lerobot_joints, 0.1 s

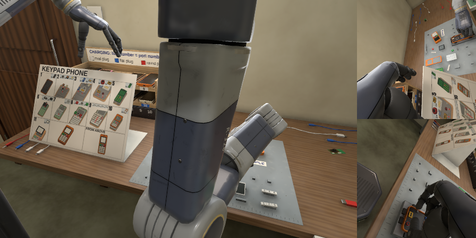R joints 0 -10 23 96 39 -98 -106, 285 -205 855, 0 -1 -100, 8 100 -1, 8, tips 18 31 106, 19 63 108, 6 44 65, -10 41 58, -22 41 52. L joints 62 61 -63 107 86 -90 -29, 429 196 1153, 0 0 -100, -42 91 0, 96, tips 15 12 123, 21 -106 124, 4 -106 125, -13 -107 122, -28 -104 102. Torso joints 731. Base. Camera -141 -245 1294, 83 25 -49, 29 -96 1
{"right_j1.pos": -0.4, "right_j2.pos": -9.7, "right_j3.pos": 23.3, "right_j4.pos": 96.1, "right_j5.pos": 38.6, "right_j6.pos": -98.1, "right_j7.pos": -106.4, "right_grip.pos": 8, "right_thumb_x.pos": 17.6, "right_thumb_y.pos": 30.8, "right_thumb_z.pos": 106.3, "right_index_x.pos": 18.5, "right_index_y.pos": 62.8, "right_index_z.pos": 108.0, "right_middle_x.pos": 6.4, "right_middle_y.pos": 44.2, "right_middle_z.pos": 65.2, "right_ring_x.pos": -9.7, "right_ring_y.pos": 41.0, "right_ring_z.pos": 58.4, "right_little_x.pos": -21.9, "right_little_y.pos": 41.4, "right_little_z.pos": 52.1, "left_j1.pos": 62.3, "left_j2.pos": 60.6, "left_j3.pos": -62.6, "left_j4.pos": 106.6, "left_j5.pos": 85.6, "left_j6.pos": -89.8, "left_j7.pos": -29.3, "left_grip.pos": 100, "left_thumb_x.pos": 15.0, "left_thumb_y.pos": 12.0, "left_thumb_z.pos": 123.1, "left_index_x.pos": 21.1, "left_index_y.pos": -105.7, "left_index_z.pos": 124.2, "left_middle_x.pos": 4.0, "left_middle_y.pos": -106.2, "left_middle_z.pos": 125.3, "left_ring_x.pos": -12.6, "left_ring_y.pos": -106.9, "left_ring_z.pos": 121.6, "left_little_x.pos": -28.2, "left_little_y.pos": -104.4, "left_little_z.pos": 102.2, "t1.pos": 730.8, "forward.pos": 0.0, "left.pos": 0.0, "turn_left.pos": 0.0}

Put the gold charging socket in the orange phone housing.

{"right_j1.pos": 0.5, "right_j2.pos": -8.5, "right_j3.pos": 25.7, "right_j4.pos": 98.5, "right_j5.pos": 36.2, "right_j6.pos": -102.5, "right_j7.pos": -107.3, "right_grip.pos": 34, "right_thumb_x.pos": 14.6, "right_thumb_y.pos": 13.8, "right_thumb_z.pos": 114.3, "right_index_x.pos": 15.5, "right_index_y.pos": 86.9, "right_index_z.pos": 120.0, "right_middle_x.pos": 6.4, "right_middle_y.pos": 44.5, "right_middle_z.pos": 70.5, "right_ring_x.pos": -9.7, "right_ring_y.pos": 40.0, "right_ring_z.pos": 64.4, "right_little_x.pos": -20.9, "right_little_y.pos": 39.6, "right_little_z.pos": 56.9, "left_j1.pos": 62.3, "left_j2.pos": 60.6, "left_j3.pos": -62.6, "left_j4.pos": 106.6, "left_j5.pos": 85.6, "left_j6.pos": -89.8, "left_j7.pos": -29.3, "left_grip.pos": 100, "left_thumb_x.pos": 15.0, "left_thumb_y.pos": 12.0, "left_thumb_z.pos": 123.1, "left_index_x.pos": 21.1, "left_index_y.pos": -105.7, "left_index_z.pos": 124.2, "left_middle_x.pos": 4.0, "left_middle_y.pos": -106.2, "left_middle_z.pos": 125.3, "left_ring_x.pos": -12.5, "left_ring_y.pos": -106.9, "left_ring_z.pos": 121.6, "left_little_x.pos": -28.2, "left_little_y.pos": -104.4, "left_little_z.pos": 102.2, "t1.pos": 730.8, "forward.pos": -0.2, "left.pos": -0.1, "turn_left.pos": 0.0}
